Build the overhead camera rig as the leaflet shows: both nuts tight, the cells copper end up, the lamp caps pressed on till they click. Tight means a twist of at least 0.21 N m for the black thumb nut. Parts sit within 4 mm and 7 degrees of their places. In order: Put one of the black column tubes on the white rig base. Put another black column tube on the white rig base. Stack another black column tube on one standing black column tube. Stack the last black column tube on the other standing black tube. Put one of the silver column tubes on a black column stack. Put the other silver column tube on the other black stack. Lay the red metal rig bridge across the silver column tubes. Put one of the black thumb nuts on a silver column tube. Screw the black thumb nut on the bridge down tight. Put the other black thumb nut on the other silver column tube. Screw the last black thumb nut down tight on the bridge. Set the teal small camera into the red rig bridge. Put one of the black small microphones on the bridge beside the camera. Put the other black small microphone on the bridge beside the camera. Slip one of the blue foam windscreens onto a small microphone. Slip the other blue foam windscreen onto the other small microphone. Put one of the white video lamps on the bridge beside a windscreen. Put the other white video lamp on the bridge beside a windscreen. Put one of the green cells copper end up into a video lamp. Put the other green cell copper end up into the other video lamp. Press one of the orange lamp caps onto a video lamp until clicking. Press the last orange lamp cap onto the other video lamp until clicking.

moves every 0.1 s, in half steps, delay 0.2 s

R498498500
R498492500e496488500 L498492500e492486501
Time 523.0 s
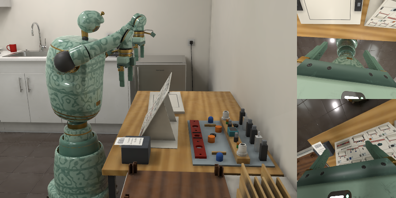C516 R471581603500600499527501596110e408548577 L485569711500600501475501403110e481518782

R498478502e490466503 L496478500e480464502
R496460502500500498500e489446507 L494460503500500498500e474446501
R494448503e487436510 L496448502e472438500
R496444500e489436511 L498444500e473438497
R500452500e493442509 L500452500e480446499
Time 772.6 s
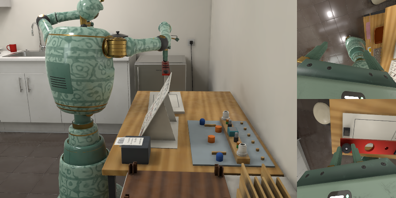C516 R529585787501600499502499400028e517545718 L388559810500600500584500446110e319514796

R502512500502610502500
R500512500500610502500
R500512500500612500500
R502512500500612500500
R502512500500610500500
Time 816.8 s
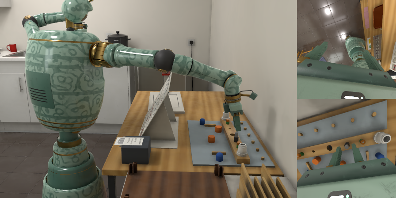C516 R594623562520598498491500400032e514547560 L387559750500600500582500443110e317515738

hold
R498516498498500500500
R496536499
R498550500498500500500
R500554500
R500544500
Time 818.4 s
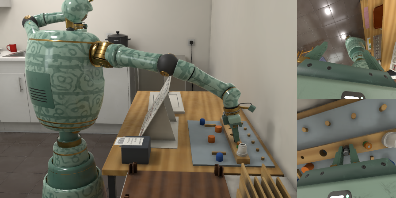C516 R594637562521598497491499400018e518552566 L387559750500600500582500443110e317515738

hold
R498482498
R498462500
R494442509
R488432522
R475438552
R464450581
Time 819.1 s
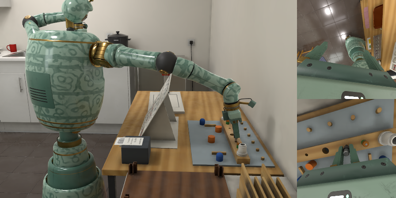C516 R593631562521598496491498400018e515548562 L387559749500600500582500443110e317515738

R457456596502498502500
R455460598
R455462598
R456460600500498502500
R456460600
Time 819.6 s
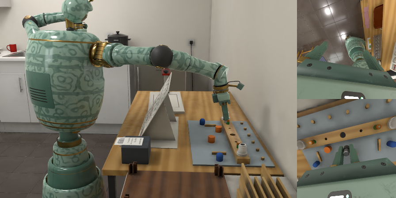C516 R585617582521598497491499400018e510542555 L387559750500600500582500443110e317515738

R454462600
R455462598
R454462600
R456462600502498502500
R456460600
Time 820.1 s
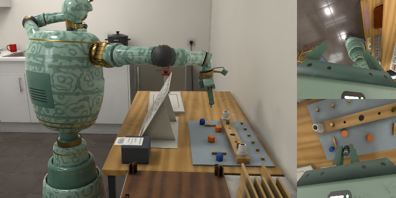C516 R572605611521598497492499400018e514543560 L387559750500600500582500443110e317515738

R455460598
R455460596
R457462596500498500500e533518569
R459460596e531512578
R457458598e528502582
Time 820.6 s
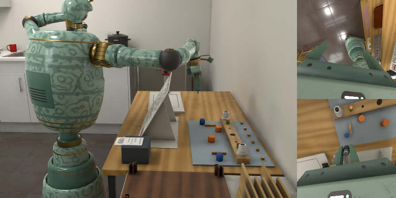C516 R561595637521598498492500400018e522549574 L387559750500600500582500443110e317515738

R455462596e525502592
R457460596500498500500e520494595
R457460596
R457460596
R457460596
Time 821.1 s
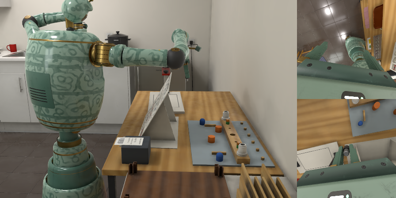C516 R551586661521598498493500400018e527549593 L387559750500600500582500443110e317515738

R457462594
R455466594
R453472593500498498500
R449480593
R445490592
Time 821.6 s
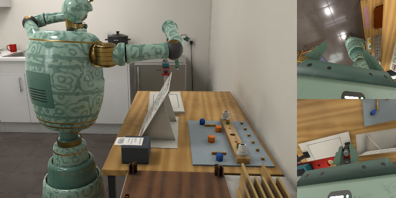C516 R539576687520598498494500400018e527542619 L387559750500600500582500443110e317515738

R446500590
R445510586
R446516578
R457516560502498500500
R471514538
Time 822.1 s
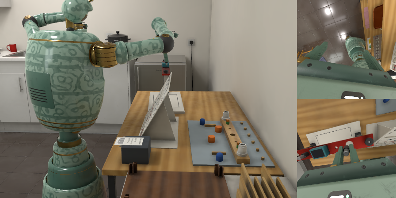C516 R524575714521598498494499400018e515538647 L387559750500600500582500443110e317515738

R485508518
hold
hold
hold
R512502500
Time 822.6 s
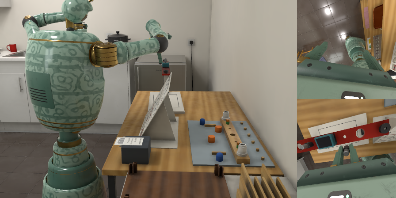C516 R518577721521598499495500400018e512540652 L387559750500600500582500443110e317515738

R524504500
R534506502
R536508500
R526512500
R514512500e500518500
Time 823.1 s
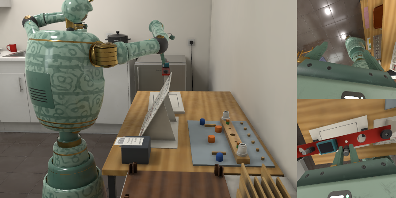C516 R525579722520598499495499400018e512541652 L387559750500600500582500443110e317515738

R504508499
hold
hold
hold
R498502500
R498506500
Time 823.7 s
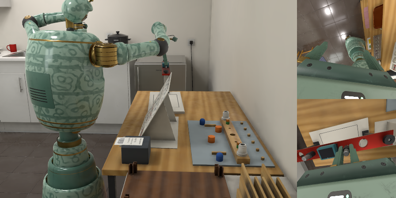C516 R527581722521598499495500400018e512544652 L387559750500600500582500443110e317515738

R498510500
R500510500
R500512500
R500510500
R500510500
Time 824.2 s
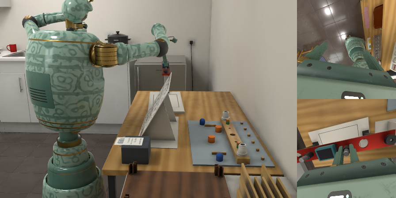C516 R527583722521598498495499400018e512545652 L387559750500600500582500443110e317515738

R498510500
R498512500
R500510500
hold
hold
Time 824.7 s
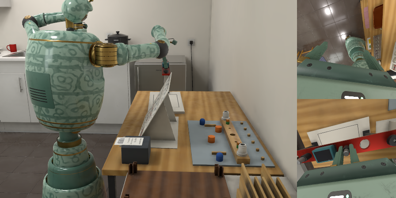C516 R527586722521598499495500400018e513547652 L387558749500600500582500443110e317515738

R500504500
R500500500500500500515
R500500500500500500511
hold
hold
R500494498
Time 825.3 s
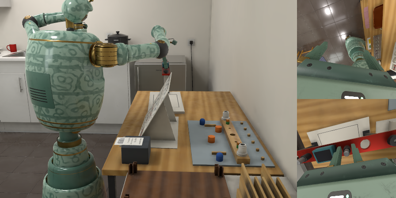C516 R527586722521598498495499400029e513547652 L387559750500600500582500443110e317515738

R500480498
R500462498
R500438498
R502424490500500500504
R513442462
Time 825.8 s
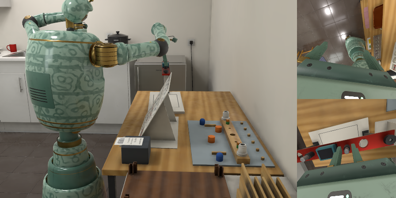C516 R527580722521598498495499400029e512544652 L387559750500600500582500443110e317515738

R527468428500500500504
R539486403
R541494393498502502505
R537502393498502502500
R533508394
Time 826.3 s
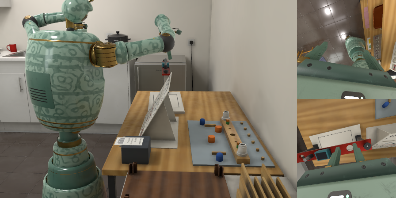C516 R534569703521598499495500400042e522537635 L387559749500600500582500443110e317515738

R531518394
R527524393
R525532393
R520540394
R518542396500502502500
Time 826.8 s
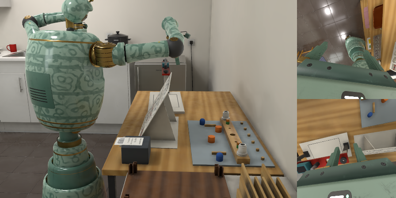C516 R541573678521598499495500400042e528540613 L387559750500600500582500443110e317515738

R518542394
R520544394
R518544396
R518542396
R518540398500502500500
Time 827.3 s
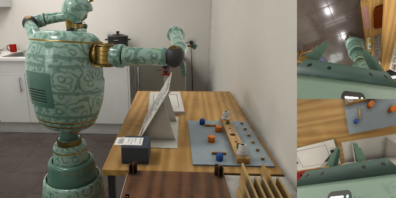C516 R547585647521598499494500400042e524546578 L387559750500600500582500443110e317515738

R518540398
R520542398
R520542396
R518540398500502500500
R518540398
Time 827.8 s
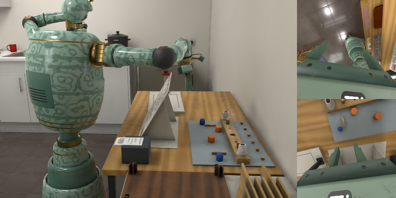C516 R552595622521598498493500400042e513543559 L387559750500600500582500443110e317515738

R520540398
R520540398
R520542396502502500500e454500464
R520540398e459510468
R520540398
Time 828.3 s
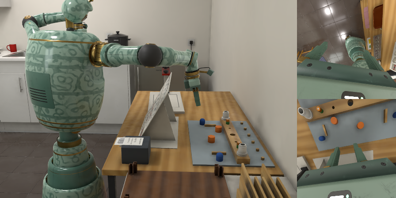C516 R557607594521598498493499400042e499539544 L387559750500600500582500443110e317515738

R518540398
R518542398
R520540398
R520540398500502498500e484522489
R522540398e491526494
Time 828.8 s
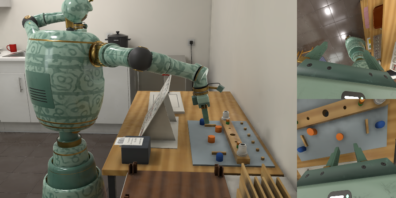C516 R562618566520598498492500400042e490541538 L387559750500600500582500443110e317515738

R522540398e498526500
R521538402e504530503
R520534410498500498500e507530505
R514526431e509526506
R510518453
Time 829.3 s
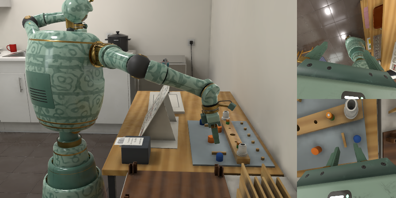C516 R567629539520598499491500400042e488548537 L387558750500600500582500443110e317515738

R506506479
hold
R500498500
hold
R500502500
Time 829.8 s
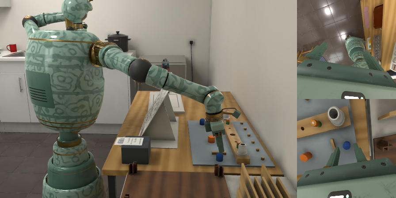C516 R568632531520598498492500400042e490552538 L387559750500600500582500443110e317514738

R500514500498502500500
R500526502496502499500
R500538502
R500542500
R500536498
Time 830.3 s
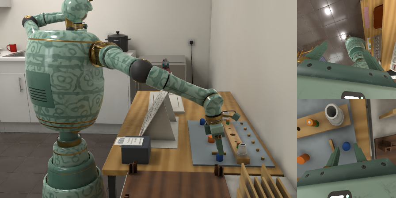C516 R568636531521598496491498400042e491553538 L387559750500600500582500443110e317514738

R500522500
R500510502
hold
hold
R498498498500500500460
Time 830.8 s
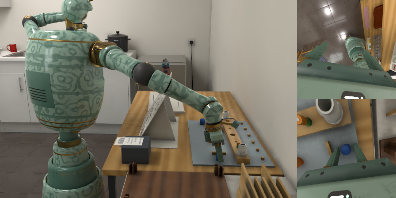C516 R568643531521598496491498400042e493556540 L387559750500600500582500443110e317514738

R498500498500500500460
R500500500500500500460
hold
hold
hold
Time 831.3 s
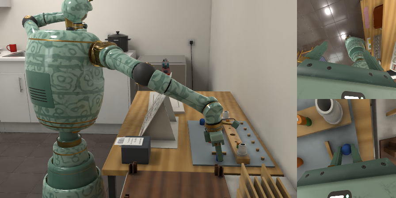C516 R568643531521598496491498400026e493556541 L387559750500600500582500443110e317514738

R498480500
R497460504
R497444518
R496434536
R493436564
R493442588
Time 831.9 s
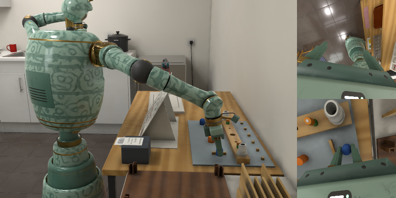C516 R568634533521598496491498400026e490550538 L387559749500600500582500443110e317514738

R493444600
R492444602e507478505
R492444602502498502500e511484508
R493444600e520484514
R493444600e526486517
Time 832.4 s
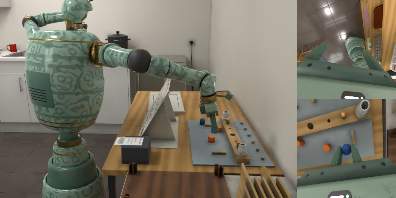C516 R567620555522598495491498400026e489543537 L387559750500600500582500443110e317515738

R493446600e527488519
R493444600e532490524
R492444602500498502500e540500529
R493444600
R493444600
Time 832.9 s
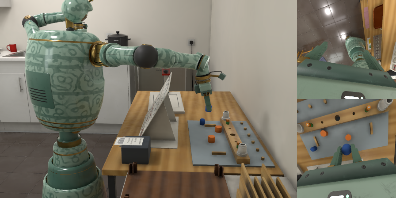C516 R565605581522598496491498400026e496539542 L387559749500600500582500443110e317515738

R489448600
R487450599
R483454599
R481458598500498502500
R477462598
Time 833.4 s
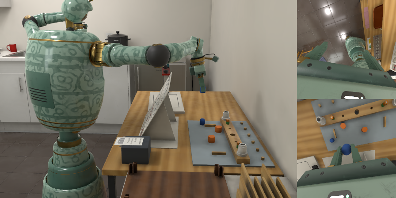C516 R563589611521598497491498400026e511541556 L387559750500600500582500443110e317515738

R473464599
R468466600
R465470599
R461474599500498498500
R457478596
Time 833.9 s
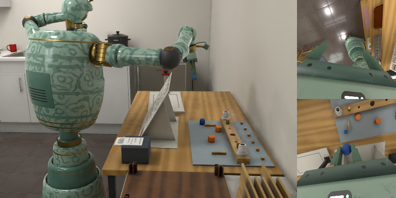C516 R556580638520598497492498400026e523547577 L387559750500600500582500443110e317515738

R453480597
R449484597
R444488598e509474587
R443490596e503470586
R443490596
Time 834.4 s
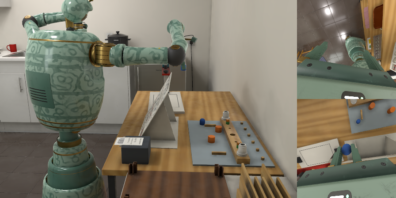C516 R545575662521598497493498400026e528546596 L387559750500600500582500443110e317515738

R441492597
R442494598e484472593
R442494598502498500500
R441492597
R443492596
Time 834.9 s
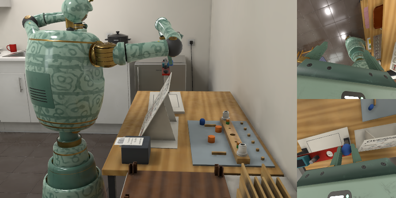C516 R528573691521598497493498400026e525537626 L387559750500600500582500443110e317515738

R445492594
R448494588
R458496568
R472498544
R488498520
